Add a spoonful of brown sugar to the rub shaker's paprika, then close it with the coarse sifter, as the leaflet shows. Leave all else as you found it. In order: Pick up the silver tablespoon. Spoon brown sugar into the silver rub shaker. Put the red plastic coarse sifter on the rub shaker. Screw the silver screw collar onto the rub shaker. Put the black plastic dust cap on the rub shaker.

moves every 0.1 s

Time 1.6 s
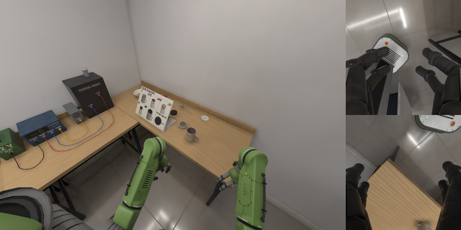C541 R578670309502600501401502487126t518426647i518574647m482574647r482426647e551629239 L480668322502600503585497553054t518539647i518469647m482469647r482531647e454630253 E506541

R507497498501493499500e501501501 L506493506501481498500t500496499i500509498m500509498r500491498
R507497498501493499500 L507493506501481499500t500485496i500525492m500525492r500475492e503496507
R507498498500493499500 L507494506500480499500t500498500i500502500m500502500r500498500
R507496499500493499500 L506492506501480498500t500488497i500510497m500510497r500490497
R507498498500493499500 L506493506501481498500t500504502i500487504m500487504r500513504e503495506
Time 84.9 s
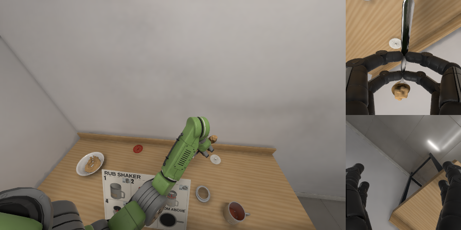C541 R719636254523597504419521445126t518426647i518574647m482574647r482426647e628585243 L541640338528593525440496580003t518510630i518491630m482492630r482507630e478623277 E506541

L530512475500507499500i498504498m499503498
L527513473500507499500i498504498m499503498
L525514471500508499500i498504498m499503498
L524514469500508500500i498504498m499503498
L522515468500508500500i498504498m499503498
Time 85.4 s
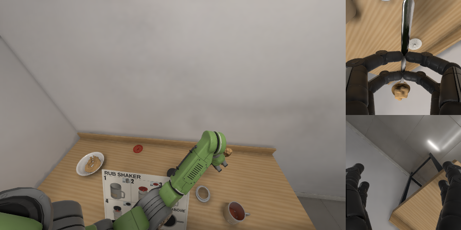C541 R719636254523597504419521445126t518426647i518574647m482574647r482426647e628585243 L555647324531593521451496587003t518510630i518491630m482492630r482507630e482627272 E506541

L519516467500508500500i498504498m499503498e505512489
L515518466499509500500i498504498m499503498
L511519465499509500500i498504498m499503498
L508519465500509500500i498504498m499503498
L503520464500508500500i498504498m499503498
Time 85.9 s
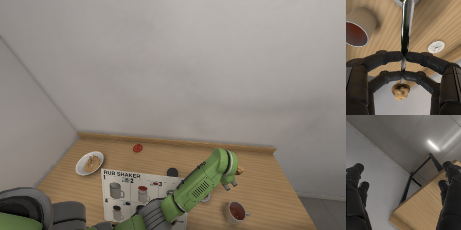C541 R719634254523597504419521445126t518426647i518574647m482574647r482426647e628584243 L562654308532593516463496593003t518510630i518491630m482492630r482507630e482631265 E506541

L500519465500508500500i498504498m499503498
L496519466499508500500i498504498m499503498
L493518469499508501500i498504498m499503498
L491518472500507501500i498504498m499503498
L490517475500506501500i498504498m499503498
